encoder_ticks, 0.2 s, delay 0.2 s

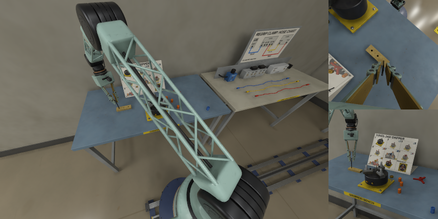R joints -28 57 68 1 68 -8, 828 421 93, -21 -10 -97, -57 82 4, 18. Torso joints 167. Camera 56 190 745, 65 -17 -74, -26 -97 0
1734,2702,2819,2054,2826,1957,18,167

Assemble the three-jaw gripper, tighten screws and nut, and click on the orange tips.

1734,2701,2819,2055,2826,1961,0,167
